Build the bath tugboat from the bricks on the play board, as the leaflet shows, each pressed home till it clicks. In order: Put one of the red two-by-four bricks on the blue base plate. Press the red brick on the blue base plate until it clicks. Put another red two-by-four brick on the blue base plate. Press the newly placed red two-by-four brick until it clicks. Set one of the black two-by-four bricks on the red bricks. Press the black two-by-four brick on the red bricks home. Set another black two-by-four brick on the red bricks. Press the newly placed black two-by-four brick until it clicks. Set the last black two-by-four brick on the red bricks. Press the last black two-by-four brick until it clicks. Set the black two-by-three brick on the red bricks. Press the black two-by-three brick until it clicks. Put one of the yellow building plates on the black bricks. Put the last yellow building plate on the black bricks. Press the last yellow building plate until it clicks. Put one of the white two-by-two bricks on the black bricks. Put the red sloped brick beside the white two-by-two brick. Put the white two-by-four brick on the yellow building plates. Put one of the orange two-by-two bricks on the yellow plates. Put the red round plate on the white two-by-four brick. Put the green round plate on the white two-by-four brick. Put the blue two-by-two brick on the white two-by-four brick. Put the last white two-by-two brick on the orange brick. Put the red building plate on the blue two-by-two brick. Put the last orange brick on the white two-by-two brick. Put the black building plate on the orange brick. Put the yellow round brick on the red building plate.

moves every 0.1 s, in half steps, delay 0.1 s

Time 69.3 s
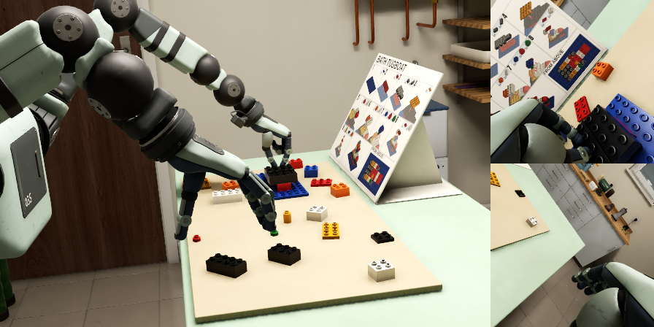C515 R490570434500600500597500524080t513490603i518589604m503589605r489590602e408537404 L510605621501600501401501483000t514470604i514454605m505464561r492466554e432513605

L496524500t499498500i500501500m500500501r500500501
L497528499t500494498i501505498m499500500r500499500
Lt500490497i501507497m500500497r500500497
L497522499t500493498i501505498r500500497
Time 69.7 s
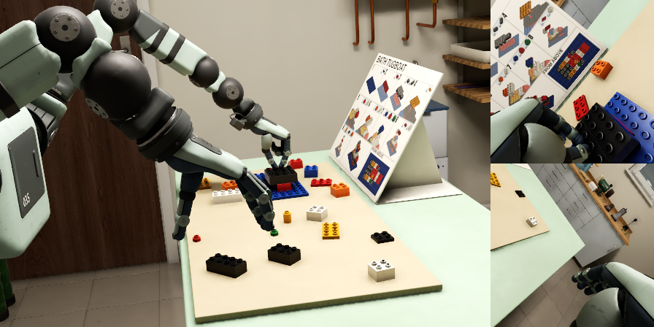C515 R489570434500600500597500524080t513490603i518589604m503589605r489590602e409537404 L510606621501600501401501483000t514468604i514456604m505464561r492466554e432514605

L501510502t500495499m500500497
L504496502i500502500m500500497r500500498
L504482502t500496499i500501500r500500498
L500474500t500497499i500499500m500500497r500500498
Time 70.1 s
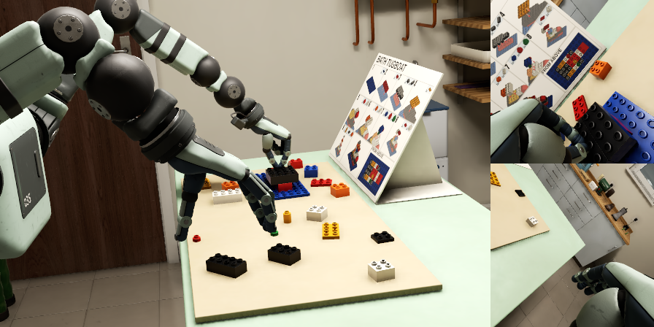C515 R490570434499600500597501524080t513490603i518589604m503589605r489590602e409537404 L510606621499600500401500483000t513467603i514457604m505463557r492466551e432513604

L496478500t499503501i499494501m500500505r500500505
L496498500r500500505
hold
hold
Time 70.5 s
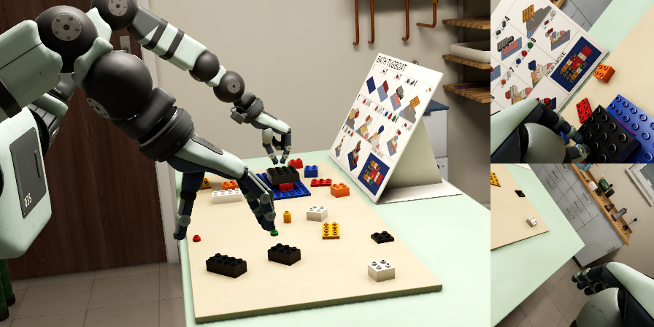C515 R490570434500600500597500524080t513490603i518589604m503589605r489590602e408537404 L510604621500600501401500483000t512469604i513452605m505464561r492466555e431512604

Lt500501500m500500501
hold
Lt500502500i500499500
L497494499t500505500i499496500
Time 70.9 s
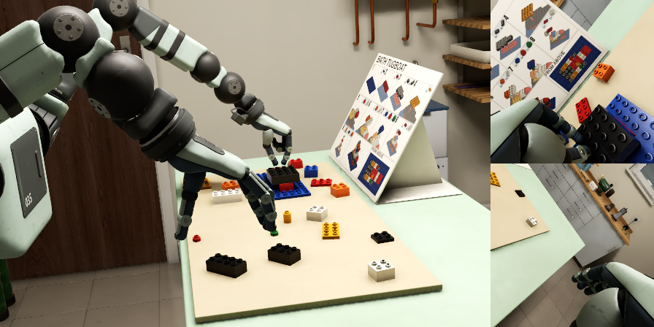C515 R490570434500600500597500524080t513490603i518589604m503589605r489590602e408537404 L510604621500600501401500483000t512470604i513451605m505464562r492466555e431512604

L497488499t500508500i499492500
L498480501t500510500i499490500
L498472501t501511500i500488500
L495468491500502500500t500512500i500488500
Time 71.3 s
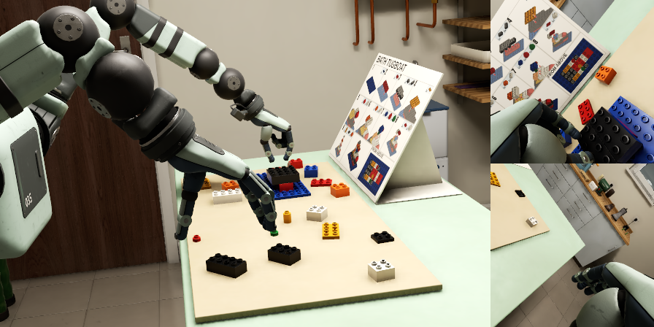C515 R490570434500600500597500524080t513490603i518589604m503589605r489590602e408537404 L510601621500600501401500483013t512478604i512443605m505464562r492466555e430511604

L492466479t500512500i500488500
L487474457500508500500t500512500i500489500
L482486432500514500500t500512500i500489500
L475500413500520500500t500512500i500489500
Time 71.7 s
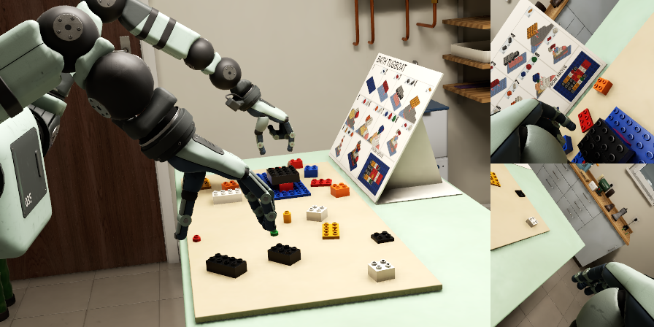C515 R490570434500600500597500524080t513490603i518589604m503589605r489590602e408537404 L508595612500600501401500489037t512494605i513426605m505464562r492466555e426506599

L473506402500522500500t500511500i500490500
L472510400500522500500
L472510400498522501500
L471512401498522501500
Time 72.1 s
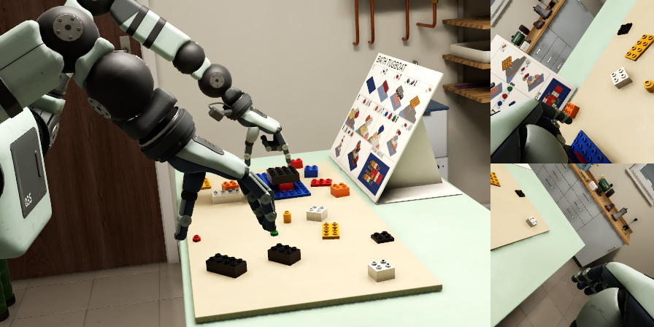C515 R490570434500600500597500524080t513490603i518589604m503589605r489590602e408537404 L503597593500600501400500503052t512505604i512416605m505464562r492466555e424503593

L470514404499522498500
L470514404499524498500
L470512400498524501500
L470510400498522501500
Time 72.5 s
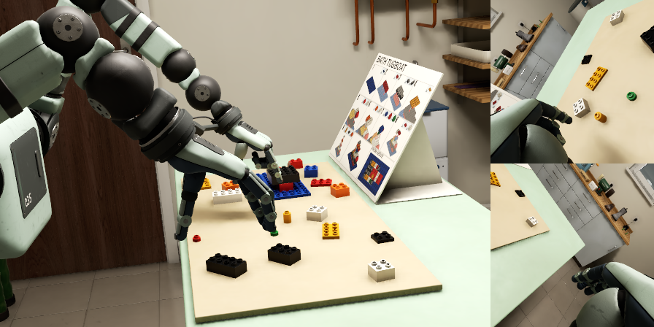C515 R490570434500600500597500524080t513490603i518589604m503589605r489590602e409537404 L498599571500600500402500521053t512505604i513416605m505464562r492466555e424501585

L471510401500522500500
L472510403500522500500
L471510401500522500500
L472510403498522501500
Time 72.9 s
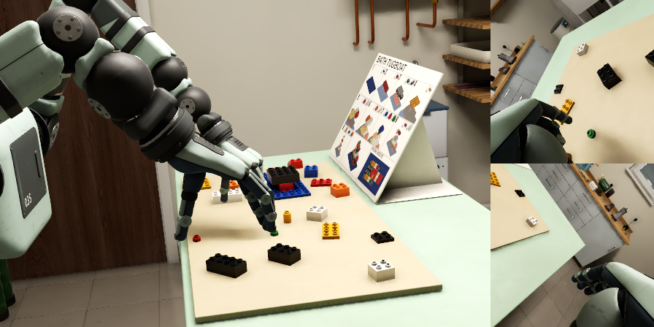C515 R490570434500600500597500524080t513490603i518589604m503589605r489590602e409537404 L492602549500600501407500536053t512505604i513416605m505464562r492466555e424501575

L472510403498522501500
L472510400500524500500e508512458
L474508399499522498500e514514473
L476512410497520499500e524518486
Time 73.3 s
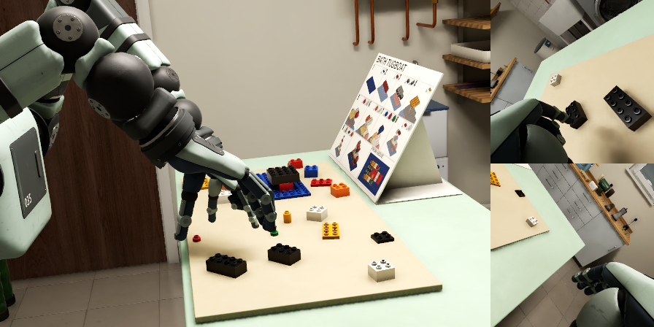C515 R490570434500600500597500524080t513490603i518589604m503589605r489590602e409537404 L486604525500600501416500553053t512505604i513416605m505464562r492466555e426503564

L480518429498518501500e529522490
L486524452500512500500e526522485
L492526474
L494518490
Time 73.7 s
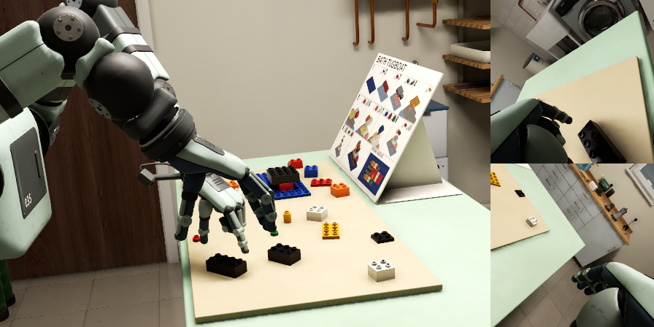C515 R490570434500600500597500524080t513490603i518589604m503589605r489590602e409537404 L483609513500600500421500561053t512505604i513416605m505464562r492466555e431507561

L496506498
hold
hold
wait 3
L499498503
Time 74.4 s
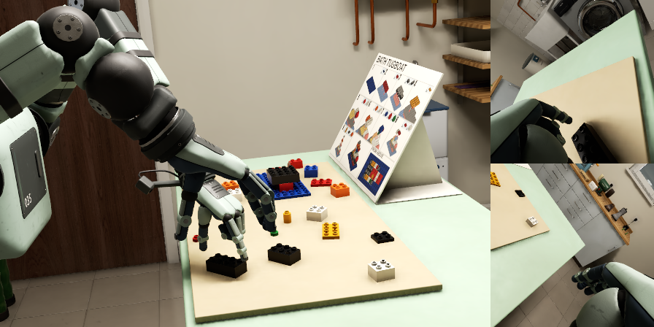C515 R490570434500600500597500524080t513490603i518589604m503589605r489590602e409537404 L483610512500600500421500561053t512505604i513416605m505464562r492466555e431508560

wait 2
L501512502
L502524503e525520504
L502530503e531524510
L503524501e526522508
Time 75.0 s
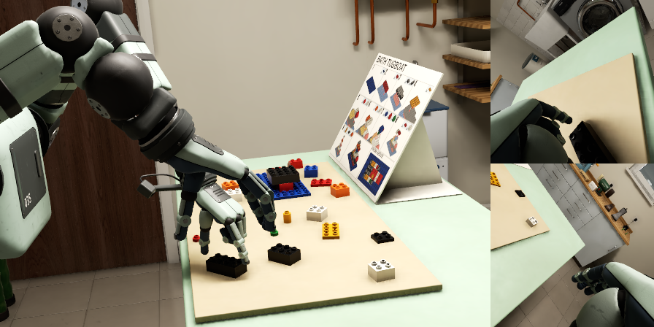C515 R490570434500600500597500524080t513490603i518589604m503589605r489590602e409537404 L483613513500600500421500561053t512505604i513416605m505464562r492466555e433510560

L500514500e515514503
hold
hold
hold
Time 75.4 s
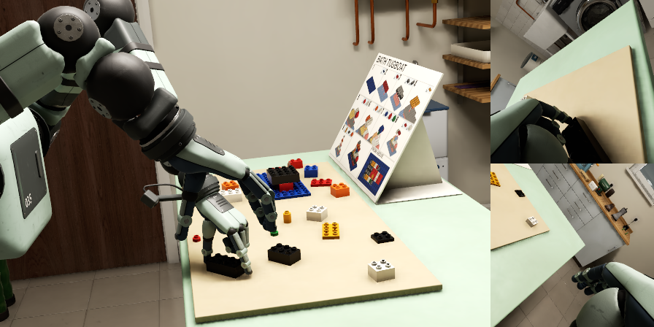C515 R490570434500600500597500524080t513490603i518589604m503589605r489590602e409537404 L484617512500600500421500561053t512505604i513416605m505464562r492466555e437512562

Lt500498500i500502500
Lt500495500i500506500
Lt500492500
Lt500495500i500505500
Lt500496500i500505500
Lt500499500i500501500
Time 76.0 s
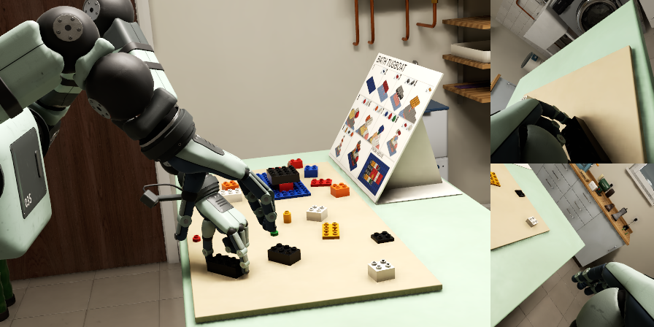C515 R490570434500600500597500524080t513490603i518589604m503589605r489590602e409537404 L484617512500600500421500561043t513498605i513423605m505464562r492466555e437512562

Lt500492500i500508500m500500499r500500499
Lt501484500i501515500m500500497r500500498
Lt501480499i501519499
Lm500500497r500500498
L497492502t501480499i501520499m500500497r500500498
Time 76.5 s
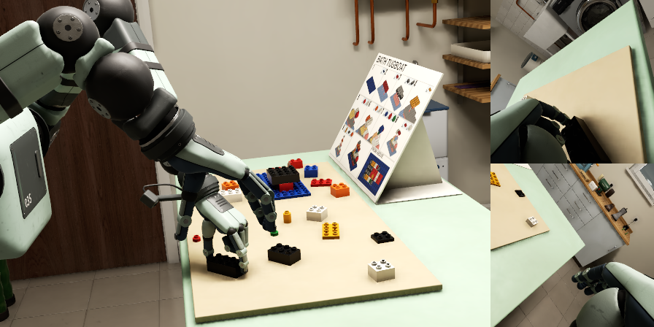C515 R490570434500600500597500524080t513490603i518589604m503589605r489590602e409537404 L484617512500600500421500561039t513496605i512426605m505464560r492466553e437512562

L499454503r500500498
L500420504m500500497r500500498
L498436504r500500498
hold
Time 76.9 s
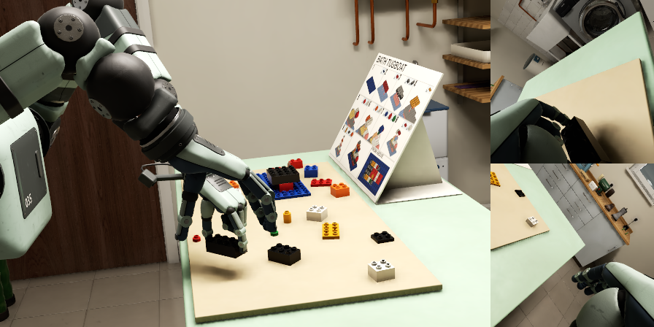C515 R490570434500600500597500524080t513490603i518589604m503589605r489590602e409537404 L484605513500600500421500561039t513496605i512426605m505463556r492466551e430506565

Lm500500498r500500498
hold
hold
Lm500499499r500499499
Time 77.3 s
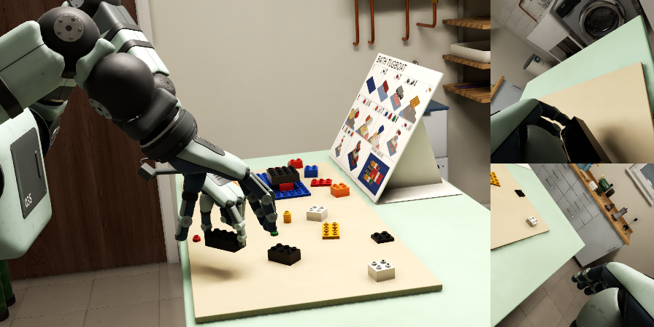C515 R490570434500600500597500524080t513490603i518589604m503589605r489590602e409537404 L484605513500600500421500561039t513496605i512426605m505463554r492466549e430506565

hold
hold
hold
L500484512m500500499r500499499
L501472525500498500500
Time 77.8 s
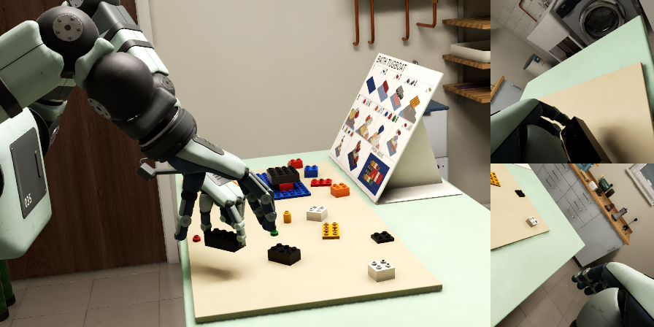C515 R490570434500600500597500524080t513490603i518589604m503589605r489590602e409537404 L484605513500600500421500561040t513496605i512426605m505462553r492465548e430506565

L507468552500492500500
L514474575500486500500
L520480595500482500500
L522486603500480500500
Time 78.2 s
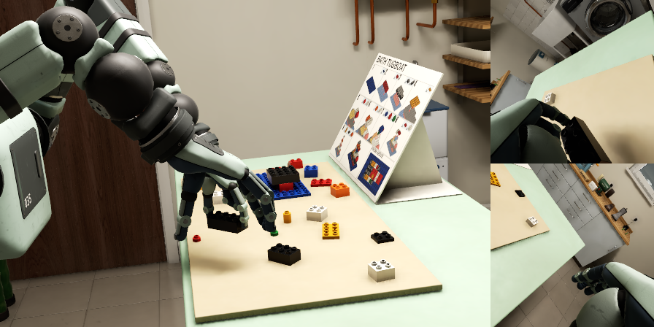C515 R490570434500600500597500524080t513490603i518589604m503589605r489590602e409537404 L486599525500600500416500555040t513496605i512426605m505463552r492464547e426502575

L523490607500480500500
L523494607500480500500
L522494610500480500500
L518494607500480500500
